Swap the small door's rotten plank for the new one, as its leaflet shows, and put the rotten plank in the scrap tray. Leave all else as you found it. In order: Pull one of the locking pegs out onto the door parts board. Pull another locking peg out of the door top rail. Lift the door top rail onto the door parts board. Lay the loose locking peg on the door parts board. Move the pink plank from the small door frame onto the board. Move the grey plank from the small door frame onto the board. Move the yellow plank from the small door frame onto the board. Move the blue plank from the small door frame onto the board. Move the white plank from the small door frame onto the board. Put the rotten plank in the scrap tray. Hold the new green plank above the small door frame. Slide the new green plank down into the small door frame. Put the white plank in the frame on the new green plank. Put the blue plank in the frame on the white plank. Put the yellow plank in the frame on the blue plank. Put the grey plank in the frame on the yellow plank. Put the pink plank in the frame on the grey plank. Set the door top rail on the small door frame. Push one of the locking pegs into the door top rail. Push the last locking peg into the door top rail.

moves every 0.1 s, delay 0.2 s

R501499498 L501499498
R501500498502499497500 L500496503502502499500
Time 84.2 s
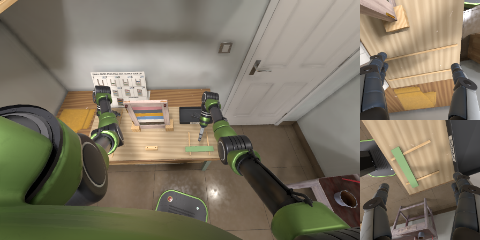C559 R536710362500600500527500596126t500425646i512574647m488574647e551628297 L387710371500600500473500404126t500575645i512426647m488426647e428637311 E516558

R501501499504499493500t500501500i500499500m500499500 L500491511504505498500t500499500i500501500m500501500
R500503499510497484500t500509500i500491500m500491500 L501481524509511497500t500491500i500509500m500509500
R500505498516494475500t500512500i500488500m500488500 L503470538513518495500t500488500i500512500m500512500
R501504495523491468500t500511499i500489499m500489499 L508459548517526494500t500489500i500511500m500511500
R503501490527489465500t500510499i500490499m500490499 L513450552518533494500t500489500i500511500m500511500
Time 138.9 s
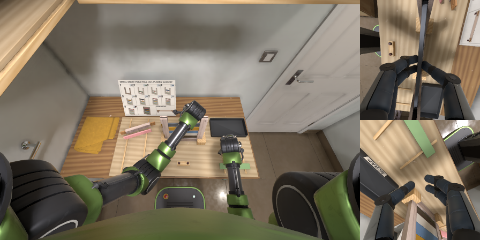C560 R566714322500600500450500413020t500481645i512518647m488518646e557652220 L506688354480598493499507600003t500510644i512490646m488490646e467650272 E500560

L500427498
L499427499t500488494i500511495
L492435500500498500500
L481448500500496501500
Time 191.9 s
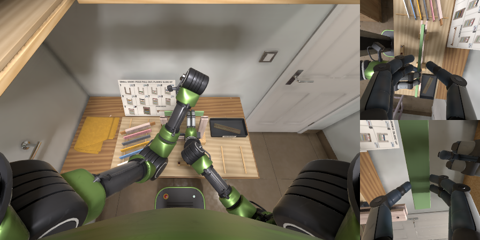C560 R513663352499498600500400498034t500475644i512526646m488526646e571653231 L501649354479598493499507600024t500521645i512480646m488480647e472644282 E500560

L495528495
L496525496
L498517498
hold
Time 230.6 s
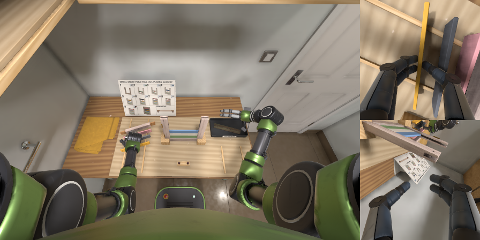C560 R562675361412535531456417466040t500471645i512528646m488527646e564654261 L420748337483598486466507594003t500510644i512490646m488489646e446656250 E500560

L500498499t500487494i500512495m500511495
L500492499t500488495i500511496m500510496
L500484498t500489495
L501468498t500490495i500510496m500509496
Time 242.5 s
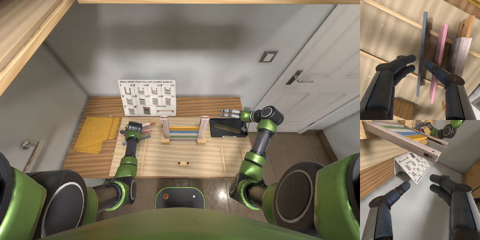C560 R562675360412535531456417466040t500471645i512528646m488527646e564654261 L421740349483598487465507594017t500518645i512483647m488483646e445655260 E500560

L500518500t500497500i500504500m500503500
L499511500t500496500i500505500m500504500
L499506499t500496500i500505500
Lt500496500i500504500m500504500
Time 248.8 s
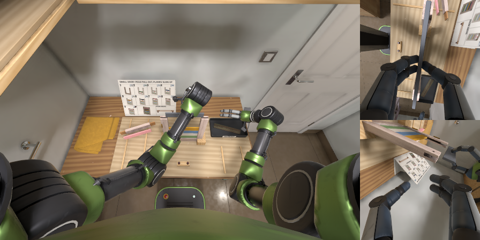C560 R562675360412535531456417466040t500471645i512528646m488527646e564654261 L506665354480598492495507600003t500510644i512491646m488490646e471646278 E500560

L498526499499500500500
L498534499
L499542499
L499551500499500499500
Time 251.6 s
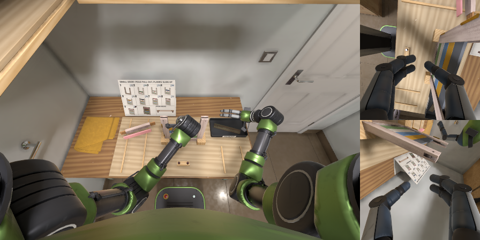C560 R562675361412534531456417466040t500471645i512528646m488527646e564654262 L492691331481598491489507599017t500518645i512483646m488483647e451656252 E500560

L420539500500485500500
L423540509500488500500
L427541519501490501500
L432542530
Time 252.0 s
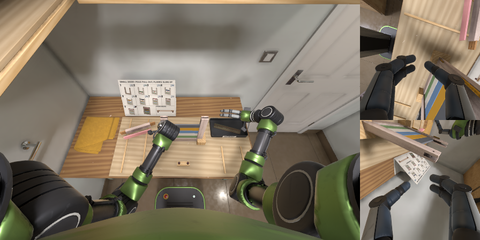C560 R562675361412535531456417466040t500471645i512528646m488527646e564654261 L465705330483598487472508596017t500518645i512483646m488483647e445656242 E500560

L435541539501496501500
L439539546
L441538550
L443538553
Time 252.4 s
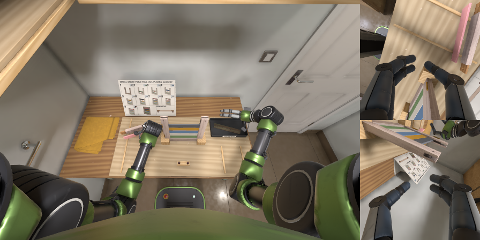C560 R562675361412535531456417466040t500471645i512528646m488527646e564654261 L445717340484598485466508594017t500518645i512483646m488483647e447656246 E500560

L444539553
L451540547
L460539537
L474534524
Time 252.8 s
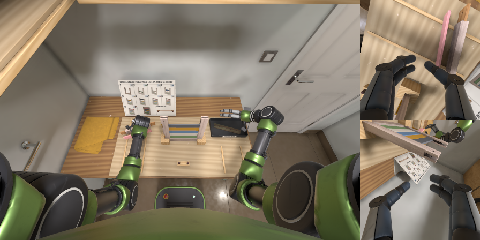C560 R562675360412535531456417466040t500471645i512528646m488527646e564654261 L428730355484598485465508593017t500518645i512483646m488483647e446654263 E500560

L485527512
L494517505
L498508501
hold
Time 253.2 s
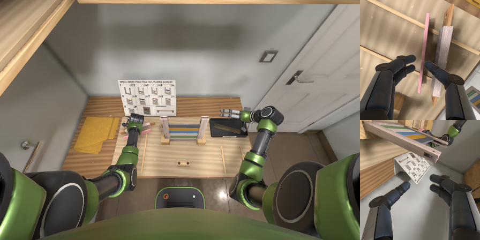C560 R562675360412535531456417466040t500471645i512528646m488527646e565654261 L422739361484598486465508593017t500518645i512483646m488483647e444652272 E500560

hold
hold
hold
hold
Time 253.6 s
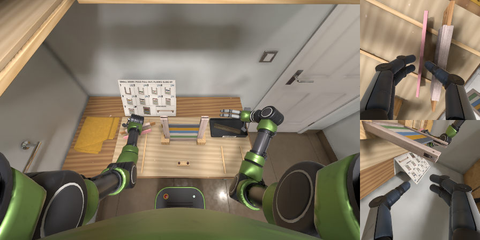C560 R562675360412535531456417466040t500471645i512528646m488527646e564654261 L421740361483598486466507594017t500518645i512483646m488483647e444652272 E500560

hold
L501499499
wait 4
L499507499
L498513498500501500500
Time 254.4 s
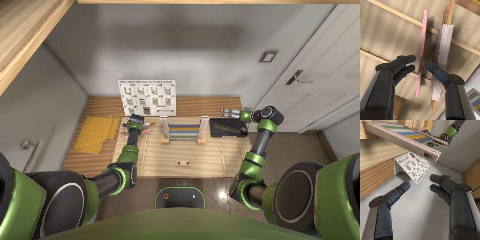C560 R562675360412535531456417466040t500471645i512528646m488527646e564654261 L422740361483598486466507594017t500518645i512483646m488483647e444652272 E500560

L497520498
L498520499t500496500i500504500m500504500
L498516499t500495500m500505500
L498510498t500495500i500504500m500505500
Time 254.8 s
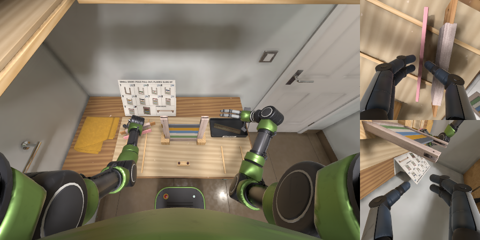C560 R562675360412535531456417466040t500471645i512528646m488527646e564654261 L421746361483598486466508594014t500516645i512485646m488485647e444651275 E500560

Lt500496500i500504500m500504500
L499500499t500495498i500504499m500505498
L500493499t500499500i500502500m500502500
L500483499t500496498i500503499m500504499
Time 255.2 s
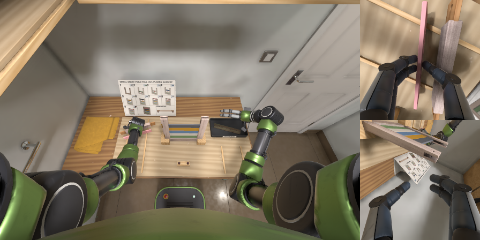C560 R562675360412535531456417466040t500471645i512528646m488527646e564654261 L421747361483598486466508594005t500511645i512488646m488489646e443650276 E500560

L501467499t500491496i500507497m500507497
L503450499t500488495i500509497m500509496
L506436498500499500500t500490496i500507497
L509425497500498500500
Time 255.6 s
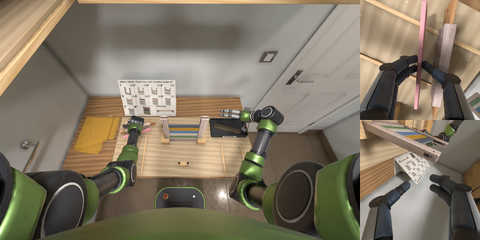C560 R562675360412535531456417466040t500471645i512528646m488527646e565654261 L421740361483598486466507594003t500510645i512489646m488490646e444652272 E500560

L513418495m500507497
L517413494500497500500
L520410493
L521409493499497500500
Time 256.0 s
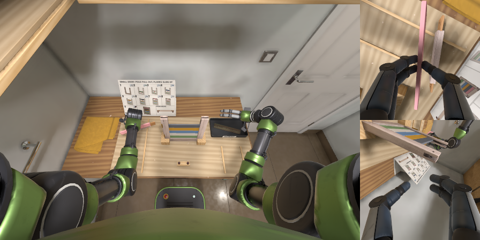C560 R562675360412535531456417466040t500471645i512528646m488527646e564654261 L424716361483598487465506593003t500510645i512489646m488490646e445654265 E500560

L519410495499497500500
L516412497499497500500
L517412498499497500500
L521413497
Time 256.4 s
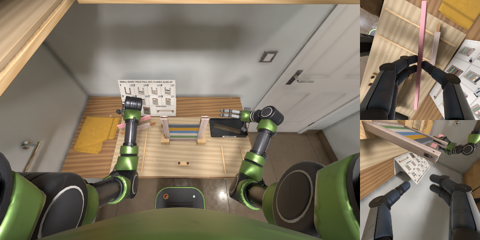C560 R562675360412535531456417466040t500471645i512528646m488527646e564654261 L431686359483598487462506592003t500510644i512489646m488490646e446653266 E500560

L534421496499500500500
L547435495499504500500
L564455494499508500500
L576473493499511500500
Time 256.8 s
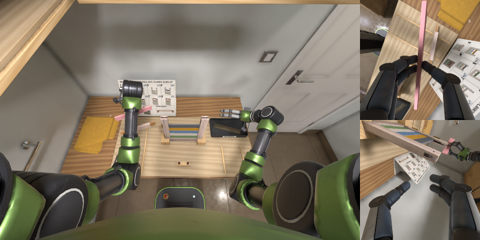C560 R562675360412535531456417466040t500471645i512528646m488527646e565654261 L439665359483598486462506592003t500510644i512489646m488490646e449651274 E500560

L586487490499513500500
L590496488500514500500
L592499487500515499500
L591499488500516499500
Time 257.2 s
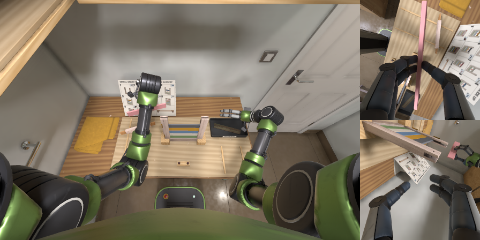C560 R562675360412535531456417466040t500471645i512528646m488527646e564654261 L463659357481597488474507596003t500510644i512489646m488490646e456650277 E500560

L589499489500516499500
L586500490500515499500
L574504491500513499500
L558509492500510499500
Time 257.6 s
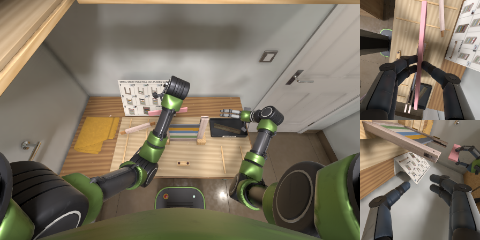C560 R562675360412535531456417466040t500471645i512528646m488527646e564654261 L494659354479597492492507599003t500510644i512489646m488490646e466648278 E500560

L536513494
L518515495500504499500t500492497
L506512497
hold
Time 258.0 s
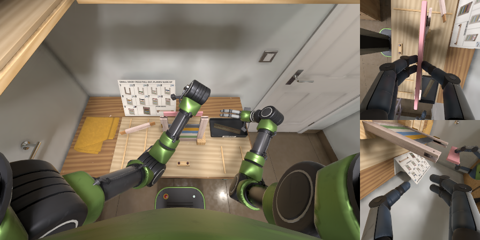C560 R562675360412534531456417466040t500471645i512528646m488527646e564654261 L505662353479597493498507600003t500510645i512489646m488490646e471646278 E500560

hold
hold
hold
hold
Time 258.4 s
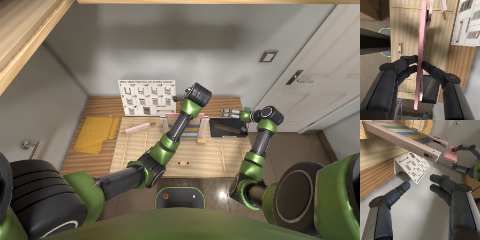C560 R562675360412535531456417466040t500471645i512528646m488527646e564654261 L506664353479598493500507600003t500510645i512489646m488490646e471647277 E500560

Lt500492497
hold
L497499499
hold
hold
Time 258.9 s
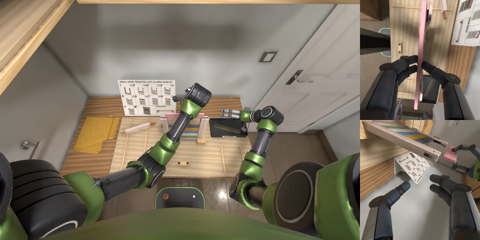C560 R562675360412535531456417466040t500471645i512528646m488527646e564654261 L506664353479598493500507600003t500510645i512489646m488490646e471647277 E500560

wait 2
L499502499
L499506500
L500510500
L500513501499500500500
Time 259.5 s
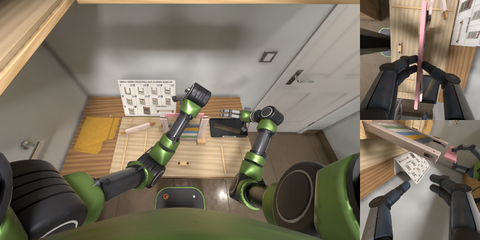C560 R562675360412535531456417466040t500471645i512528646m488527646e564654261 L506664353479598493500507600003t500510645i512489646m488490646e470647277 E500560

L501518500
L500524499498500500500
L500533499498500499500
L499540500497500499500
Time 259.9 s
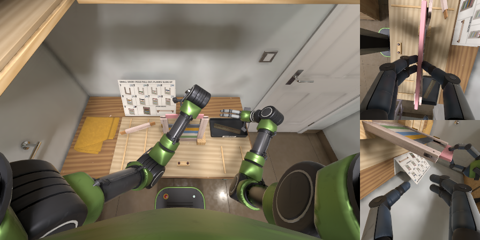C560 R562675360412535531456417466040t500471645i512528646m488527646e564654261 L506669353479597492499508600003t500510645i512490646m488490646e470647276 E500560

L499541500
L499538499
L499530499
L499522498t500494498i500505498m500505498
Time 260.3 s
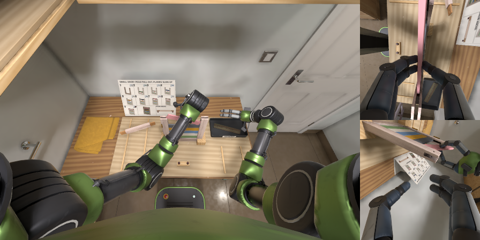C560 R562675360412535531456417466040t500471645i512528646m488527646e564654261 L506680354480597489499511599003t500510645i512490646m488490646e468648274 E500560

L499512499t500498499i500502499m500502499
Lt500501500i500499500m500499500
L499501499t500502500i500498500m500498500
Lt500503500i500497500m500497500
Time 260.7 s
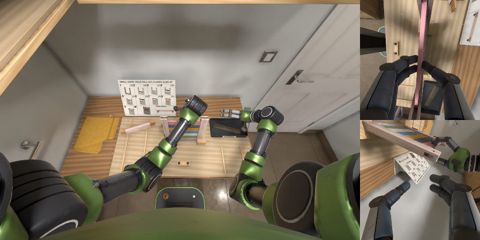C560 R562675360412535531456417466040t500471645i512528646m488527646e564654261 L506687354480597489500511599005t500511645i512489646m488490646e467649273 E500560

Lt500504500i500496500m500496500
Li500497500
Lt500503500m500497500
Li500499500m500498500
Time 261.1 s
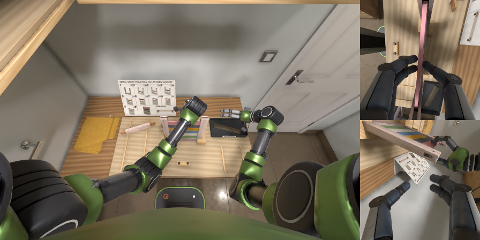C560 R562675360412535531456417466040t500471645i512528646m488527646e564654261 L506687354480597489500511599013t500516645i512485646m488486646e467649273 E500560

Li500499500m500498500
L499498499t500501500
L499493499
L499487499501500500500
L499475498502499500500
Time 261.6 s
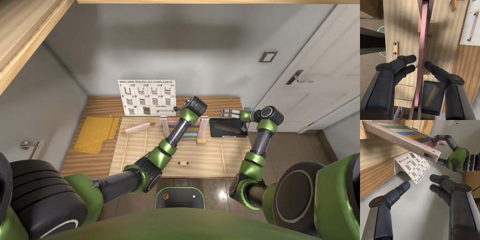C560 R562675360412535531456417466040t500471645i512528646m488527646e564654261 L506687354480597489500511599017t500518645i512484646m488483646e467649273 E500560

L500466495503499500500i500499500
L500466484
L499472470502500501500
L497482454501499501500
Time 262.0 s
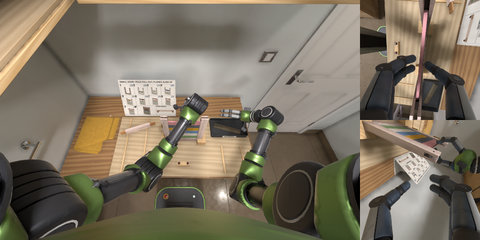C560 R562675360412535531456417466040t500471645i512528646m488527646e564654261 L507679353480598492499508600017t500518645i512483646m488483646e468649273 E500560

L493491444
L481501445500496500500
L467511453500494500500
L449523468500490500500
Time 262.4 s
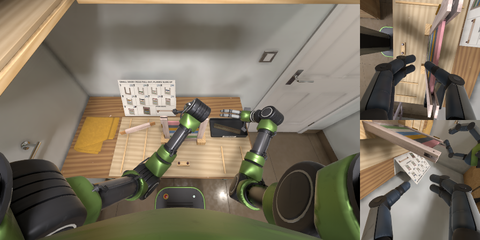C560 R562675360411534531456417466040t500471645i512528646m488527646e564654261 L505675338479598493498507600018t500518645i512483646m488483646e464652265 E500560

L435533481499487500500
L426539490499485500500
L423541494500484500500
L423542495500484500500
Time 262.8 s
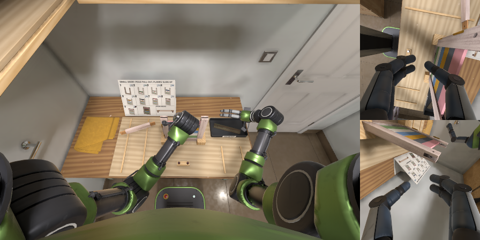C560 R562675361412534531456417466040t500471645i512528646m488527646e564654261 L489683330481598490486507599018t500518645i512483646m488483646e452655253 E500560

L425543498501485501500t500505500i500495500m500495500
L426544508501487501500t500509500i500491500m500491500
L429544521501489501500
L435544535502493501500
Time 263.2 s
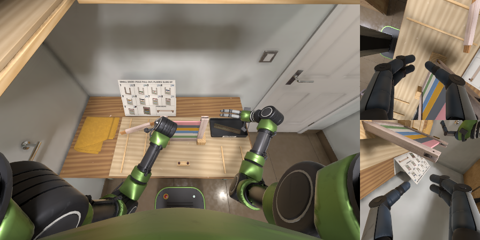C560 R562675361412535531456417466040t500471645i512528646m488527646e564654262 L463698331483598487469507595029t500524645i512477646m488478646e445656243 E500560

L442544546503496501500
L447543554
L450542559504499502500
L450542562
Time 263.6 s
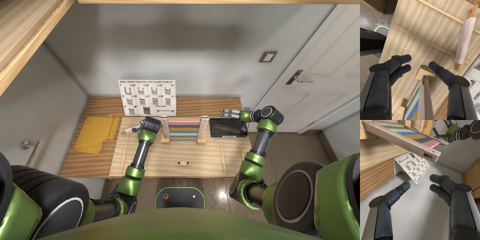C560 R562675361412535531456417466040t500471645i512528646m488527646e564654261 L447710341483598487464506593035t500527645i512474646m488475646e447656247 E500560

L450541563504500502500
L452539561
L455537556504501501500
L462536547
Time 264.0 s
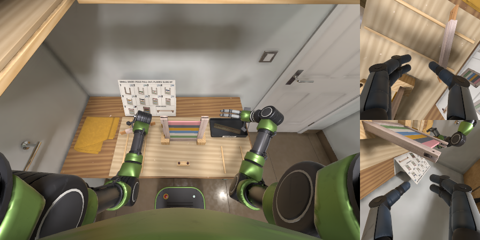C560 R562675360412535531456417466040t500471645i512528646m488527646e564654261 L430724362482598489463503593035t500527645i512474646m488474646e447654264 E500560

L470536536503501501500
L481533523
L490527512
L496517504
